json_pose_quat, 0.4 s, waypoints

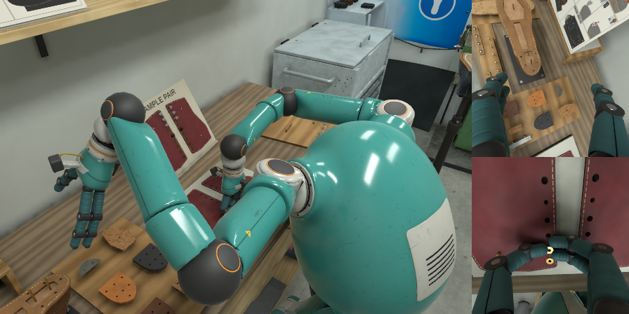R 288 195 843, 0 0 -100, 31 -95 0, 2, tips 0 -12 130, 12 6 129, -12 9 131. L 244 625 1129, 20 54 -82, 98 -7 19, 126, tips 0 75 145, 12 -74 147, -12 -74 147. Base. Camera -338 676 1611, 64 -50 -58, -62 -79 0
{"right": {"position": [0.288, 0.195, 0.843], "rotation": [0.001, -0.988, -0.157, -0.001], "gripper": 0.002, "thumb": [0.000, -0.012, 0.130], "index": [0.012, 0.006, 0.129], "middle": [-0.012, 0.009, 0.131]}, "left": {"position": [0.244, 0.625, 1.129], "rotation": [0.129, -0.679, -0.670, -0.271], "gripper": 0.126, "thumb": [0.000, 0.075, 0.145], "index": [0.012, -0.074, 0.147], "middle": [-0.012, -0.074, 0.147]}, "base": [0.000, 0.000, 0.000]}

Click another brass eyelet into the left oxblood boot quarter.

{"right": {"position": [0.288, 0.195, 0.844], "rotation": [0.000, -0.988, -0.157, 0.000], "gripper": 0.014, "thumb": [0.000, -0.017, 0.130], "index": [0.012, 0.014, 0.130], "middle": [-0.012, 0.014, 0.131]}, "left": {"rotation": [0.128, -0.679, -0.670, -0.271]}, "base": [0.000, 0.000, -0.001]}
